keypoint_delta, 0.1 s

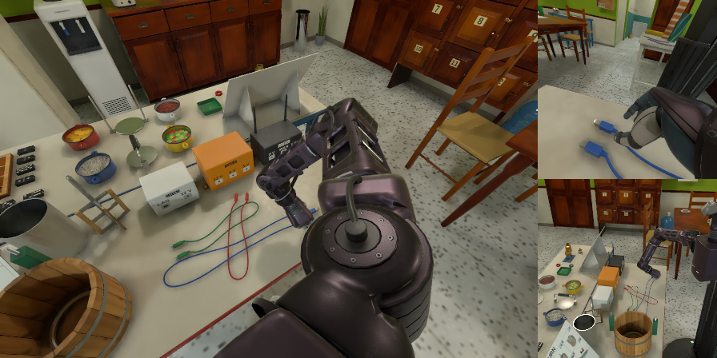R 133 641 358, 45 87 21, 41 0 -91, 15, tips 12 20 105, 12 58 106, 5 37 62, -8 34 55, -18 33 50. Base. Head -52 51. Camera 685, 0 78 63, 100 0 0

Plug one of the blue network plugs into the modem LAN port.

R503502501t500500500i500501500m500500499r500500500l501500499 B500500500 E500500
